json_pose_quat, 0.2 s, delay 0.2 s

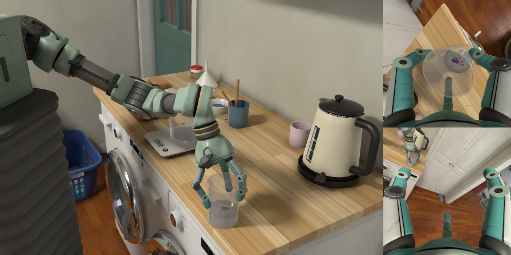R 303 -401 392, 87 46 -17, 49 -86 16, 142, tips 0 -82 147, 71 41 147, -71 41 147. L 662 74 77, 38 -18 -91, -77 -61 -20, 77, tips 0 54 146, 37 -15 146, -41 -19 146. Camera 784 -641 624, -26 85 -45, 96 29 0
{"right": {"position": [0.303, -0.401, 0.392], "rotation": [0.104, -0.724, -0.247, -0.636], "gripper": 0.142, "thumb": [0.000, -0.082, 0.147], "index": [0.071, 0.041, 0.147], "middle": [-0.071, 0.041, 0.147]}, "left": {"position": [0.662, 0.074, 0.077], "rotation": [0.007, -0.871, 0.441, -0.217], "gripper": 0.077, "thumb": [0.000, 0.054, 0.146], "index": [0.037, -0.015, 0.146], "middle": [-0.041, -0.019, 0.146]}}

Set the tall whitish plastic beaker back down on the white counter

{"right": {"rotation": [0.103, -0.724, -0.247, -0.636]}, "left": {"position": [0.662, 0.076, 0.079], "gripper": 0.062, "thumb": [0.000, 0.027, 0.142], "index": [0.018, 0.000, 0.140], "middle": [-0.013, 0.006, 0.134]}}
